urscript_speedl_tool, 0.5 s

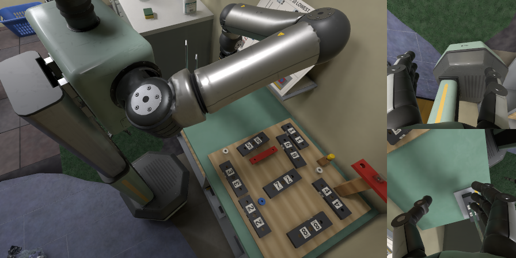R 134 618 584, 0 100 0, -99 0 -15, 75, tips 0 -47 145, 23 45 147, 0 45 147, -23 45 146. L -532 1230 654, -5 98 -20, 89 13 43, 126, tips 0 76 145, 23 -74 147, 0 -74 147, -23 -74 147. Base. Camera 1701, 2 86 51, 100 -2 0

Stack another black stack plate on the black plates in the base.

speedl(in_tool([0.227, -0.127, 0.081, 0.00, 0.00, 0.54]), a=5) # right
rq_move(103) # right
set_thumb([0.000, 0.000, 0.000]) # right
set_index([0.000, 0.000, 0.000]) # right
set_middle([0.000, 0.000, 0.000]) # right
set_ring([0.000, 0.000, 0.000]) # right
speedl(in_tool([0.000, 0.000, 0.000, 0.00, 0.00, 0.00]), a=5) # left
rq_move(0) # left
set_thumb([0.000, 0.000, 0.000]) # left
set_index([0.000, 0.000, 0.000]) # left
set_middle([0.000, 0.000, 0.000]) # left
set_ring([0.000, 0.000, 0.000]) # left
set_base([0.000, 0.000, 0.000])
